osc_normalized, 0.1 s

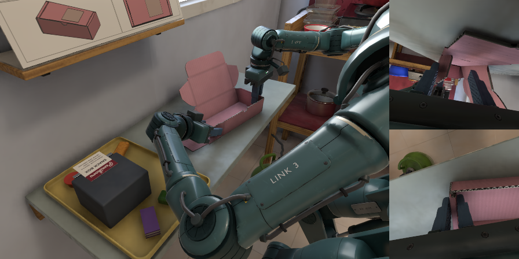R 432 -113 40, 0 0 -100, -4 100 0, 12. L 455 115 35, 0 -88 -47, 100 0 0, 53. Base. Camera 68 621 475, 54 -61 -58, -76 -65 -2

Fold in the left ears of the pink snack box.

[0.000, 0.000, 0.000, 0.000, 0.000, 0.000, 0.79, 0.000, -0.013, -0.003, 0.003, 0.001, 0.006, 0.11, 0.000, 0.000, 0.000]
